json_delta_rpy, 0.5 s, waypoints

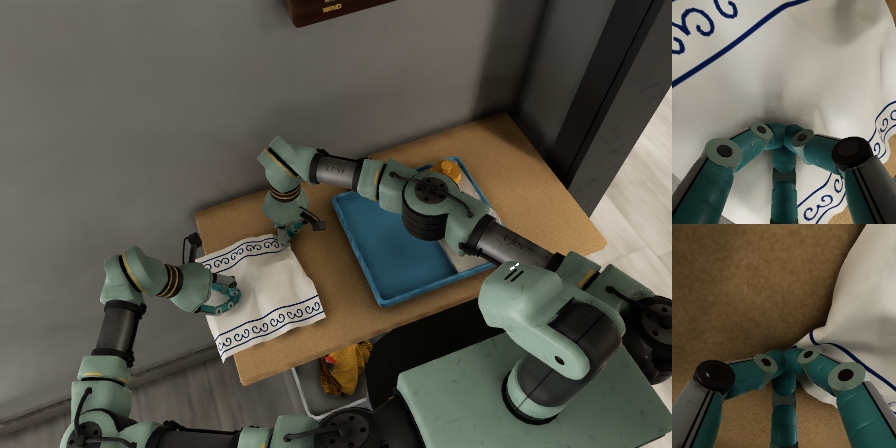R 565 179 15, 0 10 -99, 0 99 10, 0, tips 0 -5 145, 5 3 147, -5 3 147. L 464 328 15, 0 -57 -82, 0 -82 57, 0, tips 0 6 147, 5 -1 147, -5 -2 146. Base. Camera -74 246 1006, 53 -15 -84, -35 -94 -5

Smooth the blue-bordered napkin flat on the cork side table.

{"right": {"position": {"x": -5.5, "y": -15.4, "z": 36.9}, "rotation": {"roll": 0.1, "pitch": 0.0, "yaw": 0.5}, "grip": 0.31, "thumb": {"thumb_x": 0.0, "thumb_y": 24.2, "thumb_z": -18.1}, "index": {"index_x": -32.5, "index_y": -18.7, "index_z": -31.4}, "middle": {"middle_x": 32.0, "middle_y": -18.9, "middle_z": -31.4}}, "left": {"position": {"x": -0.4, "y": 5.3, "z": 20.6}, "rotation": {"roll": 0.0, "pitch": 0.5, "yaw": 0.0}, "grip": 0.34, "thumb": {"thumb_x": 0.0, "thumb_y": -31.4, "thumb_z": -23.9}, "index": {"index_x": -37.0, "index_y": 19.9, "index_z": -38.5}, "middle": {"middle_x": 35.1, "middle_y": 20.0, "middle_z": -36.2}}, "base": {"forward": -0.1, "left": -0.1, "turn_left": 0.0}}
